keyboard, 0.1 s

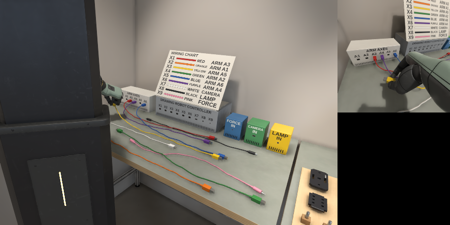R -308 406 1184, -15 87 47, 96 1 29, 2, tips 20 42 148, 21 72 150, 8 54 76, -13 51 68. Base. Camera 493, 2 36 93, 100 -4 0

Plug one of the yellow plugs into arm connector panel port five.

> d13 w7 e6 x2
